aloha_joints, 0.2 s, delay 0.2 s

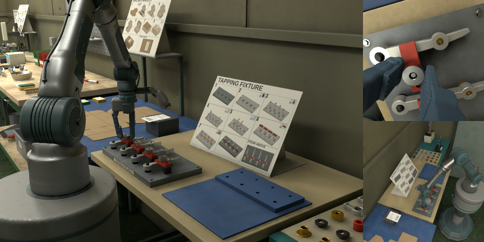R joints -38 34 108 0 37 165, 444 320 66, 0 0 -100, 79 -61 0, 27. Torso joints 225. Base. Camera -344 -984 560, 60 75 -28, 78 -63 -3
[-0.660, 0.596, 1.890, -0.003, 0.654, 2.885, 0.30, 0.225, 0.000, 0.000, 0.000]

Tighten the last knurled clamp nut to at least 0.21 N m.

[-0.657, 0.595, 1.892, 0.006, 0.652, 2.909, 0.00, 0.226, 0.000, 0.000, 0.000]
